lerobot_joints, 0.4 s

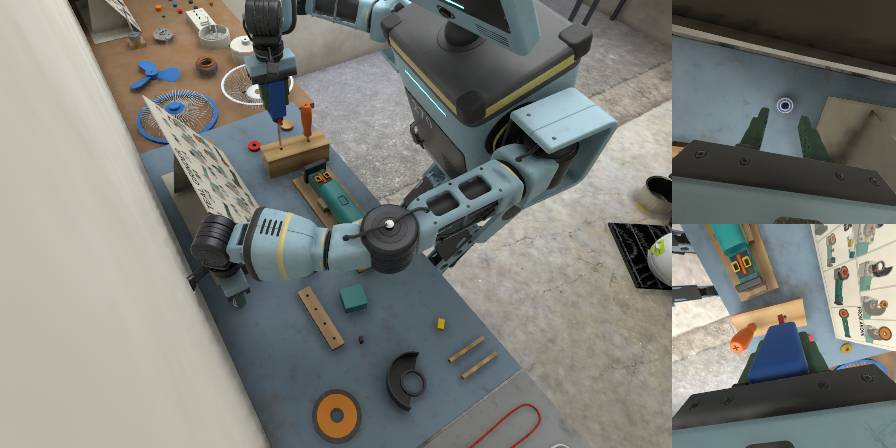R joints 115 55 -74 119 99 -101 -27, 428 -243 232, 0 6 -100, 100 3 0, 42. L joints 105 10 -86 42 -98 85 -142, 662 145 59, -1 0 -100, 12 -99 0, 42. Torso joints 422. Base. Camera 633 588 861, -25 -54 -81, -92 39 3
{"right_j1.pos": 114.6, "right_j2.pos": 55.3, "right_j3.pos": -73.9, "right_j4.pos": 118.6, "right_j5.pos": 99.1, "right_j6.pos": -101.1, "right_j7.pos": -27.1, "right_grip.pos": 38, "left_j1.pos": 105.4, "left_j2.pos": 10.1, "left_j3.pos": -86.2, "left_j4.pos": 41.8, "left_j5.pos": -97.7, "left_j6.pos": 84.6, "left_j7.pos": -141.5, "left_grip.pos": 38, "t1.pos": 422.4, "forward.pos": 0.0, "left.pos": 0.0, "turn_left.pos": 0.0}

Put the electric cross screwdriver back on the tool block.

{"right_j1.pos": 114.6, "right_j2.pos": 55.3, "right_j3.pos": -73.8, "right_j4.pos": 118.8, "right_j5.pos": 99.2, "right_j6.pos": -101.1, "right_j7.pos": -26.9, "right_grip.pos": 1, "left_j1.pos": 104.4, "left_j2.pos": 9.2, "left_j3.pos": -86.5, "left_j4.pos": 40.1, "left_j5.pos": -98.1, "left_j6.pos": 83.3, "left_j7.pos": -142.3, "left_grip.pos": 38, "t1.pos": 422.5, "forward.pos": 0.0, "left.pos": 0.0, "turn_left.pos": 0.0}
